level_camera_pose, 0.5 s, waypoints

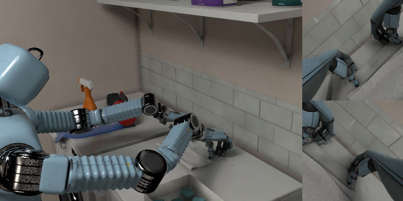R 211 678 1220, 0 100 1, 79 -1 62, 24, tips 16 67 127, 25 108 127, 6 108 127, -11 108 122, -28 111 106. L 120 677 1363, 1 100 -1, -91 0 -41, 31, tips 15 -60 129, 25 -108 127, 6 -108 127, -11 -109 122, -28 -111 106. Camera 695, -2 34 94, 100 6 0
R553670555500600501579499562024t500500500i500500500m500500500r500500500l500500500 L530669591501600499409500459031t500500500i500500500m500500500r500500500l500500500

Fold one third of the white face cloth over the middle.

R553670555500600501579499562012t500506499i500494500m500494500r500494500l500494500 L530670591501600500409501459013t501487497i499506500m500506500r500506500l500506500
